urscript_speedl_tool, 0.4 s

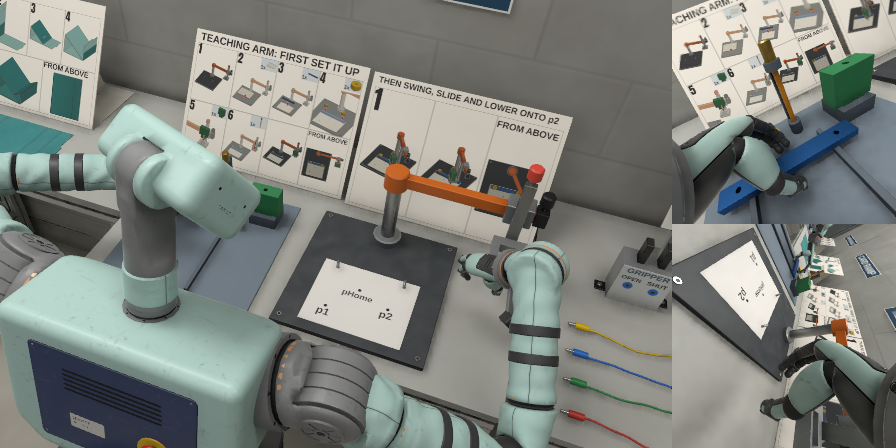R 316 824 704, 30 90 32, -74 0 67, 43, tips 13 11 104, 17 67 106, 4 67 105. L -236 905 949, 39 91 -12, -30 0 -96, 44, tips 12 -11 105, 18 -67 105, 4 -67 105. Base. Camera 1753, 4 70 71, 100 -6 0

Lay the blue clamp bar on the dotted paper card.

speedl(in_tool([0.000, 0.000, 0.000, 0.00, 0.00, 0.00]), a=5) # right
rq_move(117) # right
set_thumb([0.000, 0.000, 0.000]) # right
set_index([0.000, 0.000, 0.000]) # right
set_middle([0.000, 0.000, 0.000]) # right
speedl(in_tool([0.000, 0.000, 0.000, 0.00, 0.00, 0.00]), a=5) # left
rq_move(162) # left
set_thumb([0.000, -0.015, 0.000]) # left
set_index([0.000, 0.016, 0.000]) # left
set_middle([0.000, 0.016, 0.000]) # left
set_base([0.000, 0.000, 0.000])
